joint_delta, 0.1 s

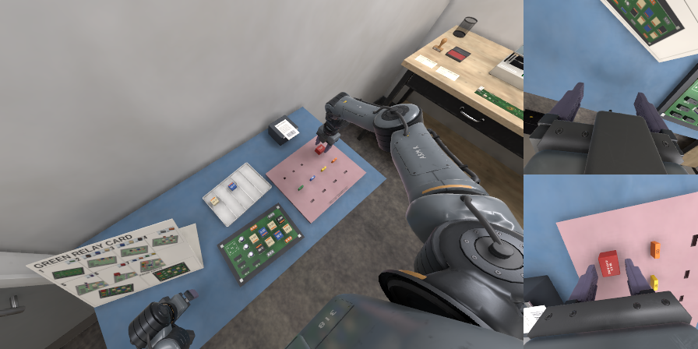R joints 64 52 -108 38 -53 18 -7, 456 -624 922, -1 0 -100, -100 -2 1, 50. L joints -27 5 -5 125 14 -98 2, 276 250 960, 0 0 -100, 17 -99 0, 94. Torso joints 625. Base. Camera 209 -38 1737, 34 -27 -90, -61 -79 0

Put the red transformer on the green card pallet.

R496494500492503503500500 L500500500500500500500500 B500500500
